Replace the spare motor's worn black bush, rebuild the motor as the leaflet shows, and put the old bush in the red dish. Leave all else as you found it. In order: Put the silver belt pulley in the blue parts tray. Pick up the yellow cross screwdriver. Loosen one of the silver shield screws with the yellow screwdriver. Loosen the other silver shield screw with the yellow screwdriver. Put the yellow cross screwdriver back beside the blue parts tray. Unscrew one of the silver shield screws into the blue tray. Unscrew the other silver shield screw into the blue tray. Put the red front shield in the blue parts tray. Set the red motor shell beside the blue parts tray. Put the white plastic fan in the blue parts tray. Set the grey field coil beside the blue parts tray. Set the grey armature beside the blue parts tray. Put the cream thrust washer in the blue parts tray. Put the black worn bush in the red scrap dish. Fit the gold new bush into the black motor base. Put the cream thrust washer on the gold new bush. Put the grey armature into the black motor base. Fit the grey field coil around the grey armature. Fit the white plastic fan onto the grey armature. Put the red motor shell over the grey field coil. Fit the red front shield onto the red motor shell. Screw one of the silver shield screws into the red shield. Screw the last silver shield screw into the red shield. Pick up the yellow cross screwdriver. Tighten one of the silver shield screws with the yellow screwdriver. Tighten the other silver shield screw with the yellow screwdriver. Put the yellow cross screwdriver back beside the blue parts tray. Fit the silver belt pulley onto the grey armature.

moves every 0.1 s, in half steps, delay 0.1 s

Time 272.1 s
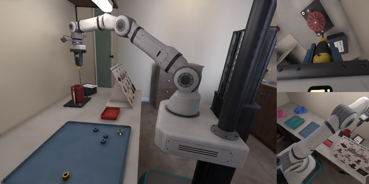C519 R399532475499600499424500565033e481474432

R502500498500590500500
R502498500500592500500
R502498500500592500500
R498500500500590498500
R502500498500590500500
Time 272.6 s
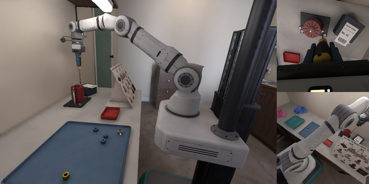C519 R399532475499600500494500600033e482474432

R502498498500592500500
R502498500500592500500
R500500500500590500500
R500500500500590500500
R500496500500592500500
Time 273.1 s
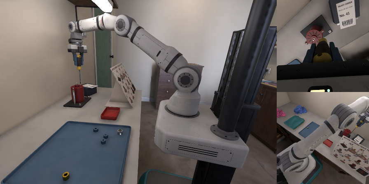C519 R399532474500600501567500574033e482473432

R501498504498592500500
R502500502498592500500
R502500500500592500500
R502498498500590500500
R500498498500572500500
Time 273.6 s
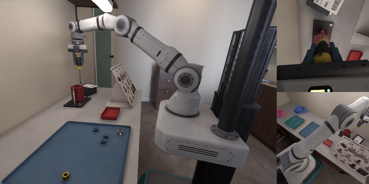C519 R399532473500600500600500502033e482473432

R502498500500538500500
hold
hold
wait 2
R500500500
R500502500
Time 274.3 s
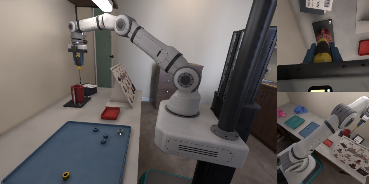C519 R399532473500600500599500486033e482473432

R500504500
R500506500
R500506500
R500506500
hold
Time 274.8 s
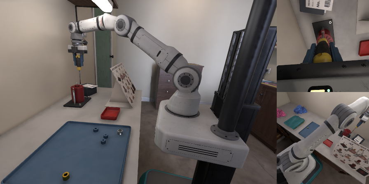C519 R399533473500600500599500486033e482473432

hold
R500504500
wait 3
R500506500
hold
R500508500
hold
R498510500500488498500
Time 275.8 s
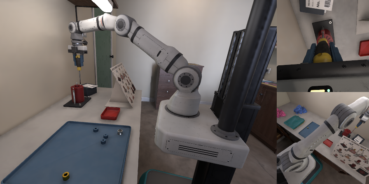C519 R399534473500600500599500486033e482473432

R498510500500468498500
R500510500500450500500
R500510500500444500500
R500510500500442500500
R498510500500442498500
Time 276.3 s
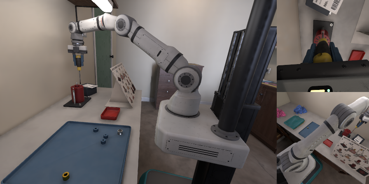C519 R399534473500600501597500524033e482473432

R502510500500442500500
R500510500500442500500
R498510500500442498500
R498510500500442498500
R498510500500442498500
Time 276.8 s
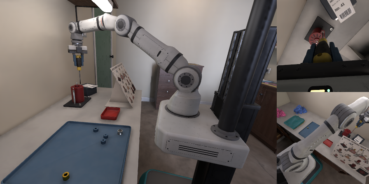C519 R399534474500600501573500568033e482474432

R500510500500442500500
R502510500500442500500
R500510500500442500500
R498510500500442498500
R498510500500442498500
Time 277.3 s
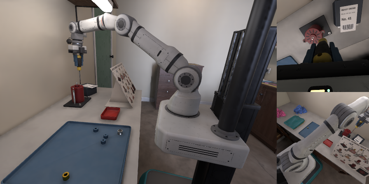C519 R399534474499600501531500595033e482473432

R500510500500442500500
R500510500500442500500
R498510500500442498500
R498510500500442498500
R500510500500442500500
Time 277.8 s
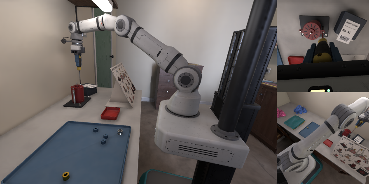C519 R399534474499600500482499598033e481474432

R500510500500442500500
R500510500500442500500
R502510500500442500500
R500510502498442500500
R498510500500442498500
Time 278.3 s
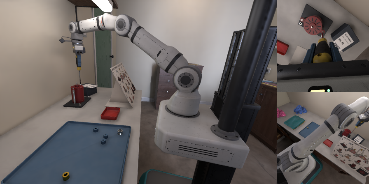C519 R399534475498600500437499577033e482473432

R498510500500442498500
R500510500500442500500
R500510500500442500500
R500510500500442500500
R500510500500442500500
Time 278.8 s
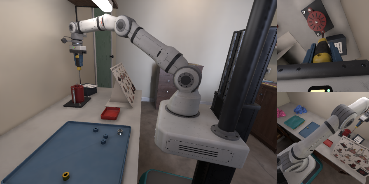C519 R398534475499600499407499538033e481474432

R500510500500442500500
R498504500500456498500
R498498500500480498500
R502498500500500500500
R504498499500510502500
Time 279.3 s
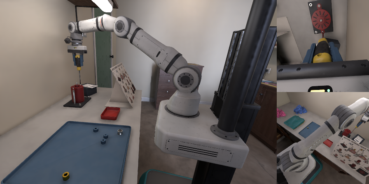C519 R398533475499600499401499511033e481474432

R500496500500508500500
R498494500
hold
R502494500
hold
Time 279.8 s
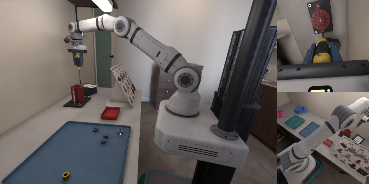C519 R398533475499600499401500514033e481474432

hold
R500498500
hold
hold
R502488500
R505480495
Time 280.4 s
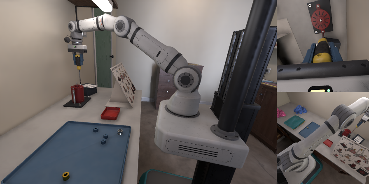C519 R398532475499600499401500514033e481474432

R517482479500498500500
R532494460500496500500
R543500444502494500500
R552502434502492500500
R552506426502492500500
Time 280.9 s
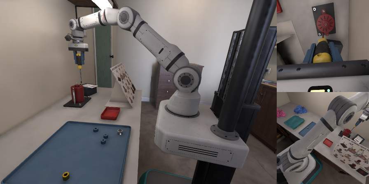C519 R405530466499600500401499511033e490460425

R549508420502494500500
R540514414506498499500
R530520414508500499500
R525524412510500498500
R524524415510500498500
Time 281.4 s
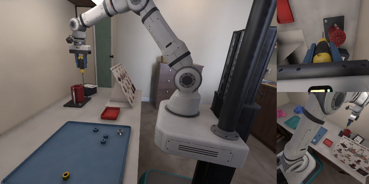C519 R415534445499600505400499508033e500447412

R526524416510500498500
R526524418508500499500
R526524416508500499500
R528522414510498500500
R528520414512498500500
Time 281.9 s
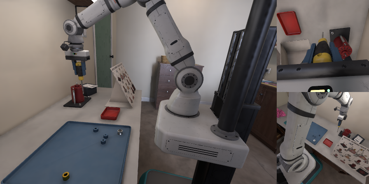C519 R422540424500599513400499508033e505442401

R528520414516500499500
R524522417522502496500
R526524416528500497500
R525524421530500497500
R525524423530500497500
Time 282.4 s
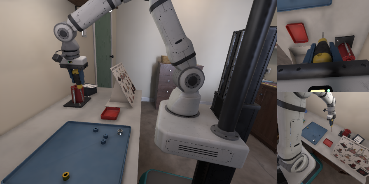C519 R428546403501595532400499507033e506441388

R523526423530500497500
R523530423530500497500
R527534424530500499500
R527538424530500499500
R525540423532500497500
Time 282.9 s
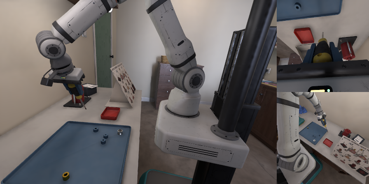C519 R435553384503583556400499507033e501447372

R525540423532500497500
R526542427532500497500
R528540430530500499500
R525540435530500497500
R524540439528500497500
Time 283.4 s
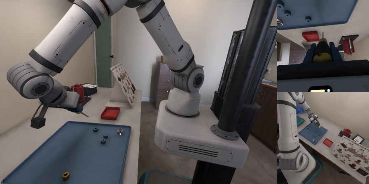C519 R442563365504564577400499507033e494462352

R522538450524500498500
R519538460520500499500
R512536476
R506536489504500499500
R502530498
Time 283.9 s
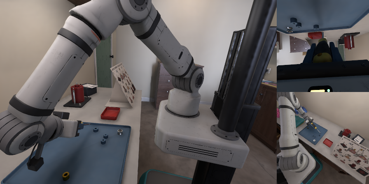C519 R446573354505550586400500507033e490474341

R502522502
R500512500
hold
hold
hold
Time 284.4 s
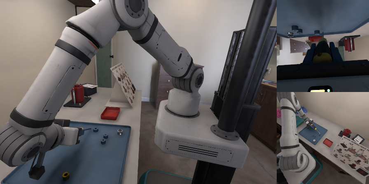C519 R446577354505550586400500507033e489476340

R502500502500500500509
R502504502
R504508499
R506512497502498500500
R505514495
R503514495
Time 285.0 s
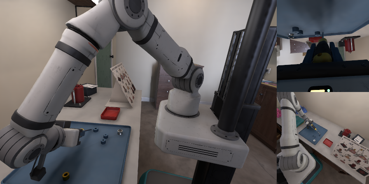C519 R447579354505550587400500506034e489478339

R501512494
R501512494
R501512494
R499512496
R499512496
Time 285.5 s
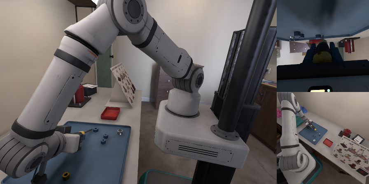C519 R447582353505550587400500506034e488481337

R501512496
R501510494
R501510496
R499510496
R499512496
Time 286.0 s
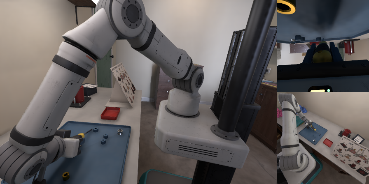C519 R447585352505550587400500506034e488483336

R499512496
R499512496
R499510496
R500510498
R500510498
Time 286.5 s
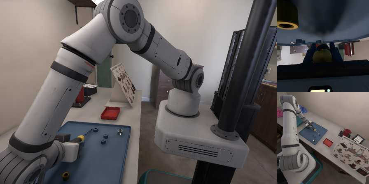C519 R447588350505550587400500506033e487486335

R500512498
R502512498
R502512498
R500510498
R499512496500500500509
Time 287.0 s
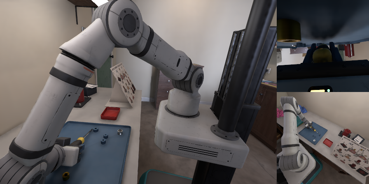C519 R447591350505550587400500506033e487488334

R499512496
R500508498500500500509
hold
R500502502498500500509
hold
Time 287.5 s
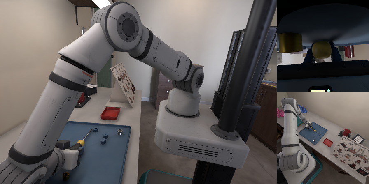C519 R447593349505550587400500506032e486489334

hold
hold
hold
R500500500
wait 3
R500500500500500500514
R500500500500500500507
hold
hold
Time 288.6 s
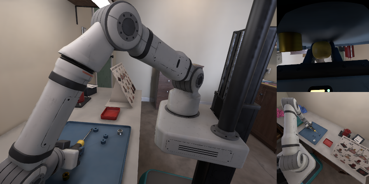C519 R447593349505550586400499506041e486489334

hold
hold
hold
hold
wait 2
R500492500500500500511
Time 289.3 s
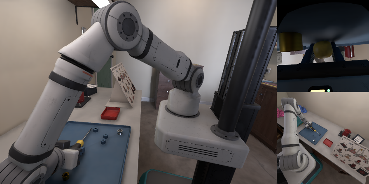C519 R447593349505550586400499506039e486489334

R500482500
R500472502
R500468502
R498460502
R500458500
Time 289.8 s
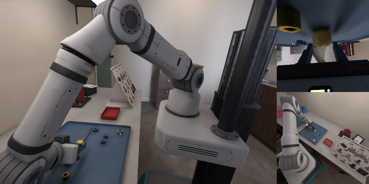C519 R447586350505550586400499506050e488484335

R500458500
R502466500
R500474500
R500482500
R500490500
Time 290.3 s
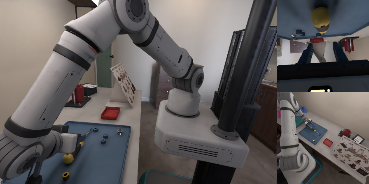C519 R447578350505550586400499506050e490479337

hold
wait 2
R497496509496502501470
R495494517492504501500
R491488528485506505500
R488484535481506505500
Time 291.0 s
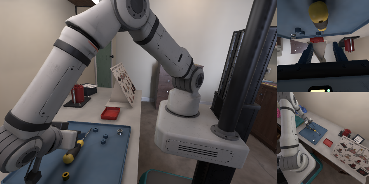C519 R446577352506553584400499508040e490475341

R484480547475508506500
R481478556468508505500
R478476561467510508500
R480474562465510508500
R480474562465512508500
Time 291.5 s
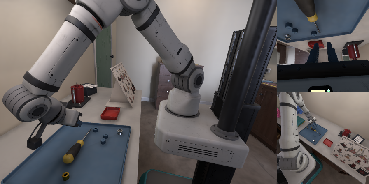C519 R442572365508573568401496516020e492460358

R478470563465512508500
R476470561467510508500
R476472561467510508500
R476474561465510508500
R476474559465512506500
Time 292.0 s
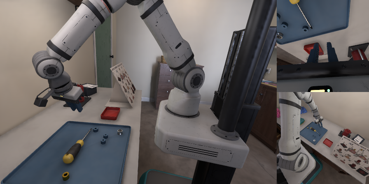C519 R436566381508590542404496527020e497449377

R474474559465512506500
R472478562467512508500
R467480569475512508500
R462482576485512507500
R455488581492514503500
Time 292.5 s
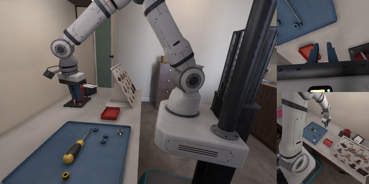C519 R429560397505599516407499537020e499446392

R456492583494514503500
R454492583494514503500
R455490579495514505500
R453492579495514505500
R455496579495514505500
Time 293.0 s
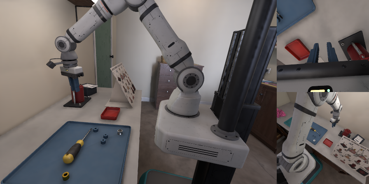C519 R417558417503600509413498548020e493451402

R455496581494514503500
R455494579494516503500
R454494577494514503500
R458496572495512505500
R463496565497512505500
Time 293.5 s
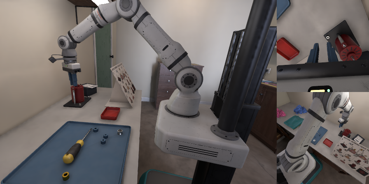C519 R405556437502600503419499559020e485460414

R467498556496510503500
R471504544496508503500
R478512534498506502500
R487522518
R493528507
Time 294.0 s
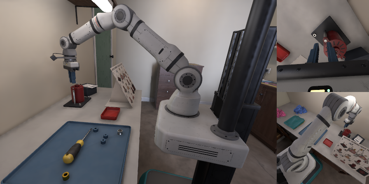C519 R398558449500600501424499565020e480468420

R498528502
R500518500
R502510500
hold
R500500500
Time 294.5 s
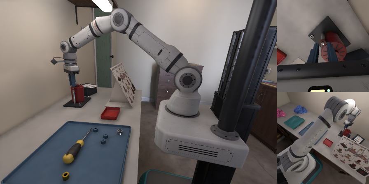C519 R398563449499600501424499565020e479470420

hold
hold
R500502500498500500497
R500506500
R502510500500500500500
R502512500
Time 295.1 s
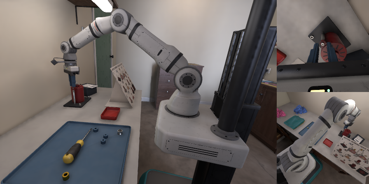C519 R398564450499600500424499565020e479470421

R500512500500500500507
R500514502
R500512502
hold
hold
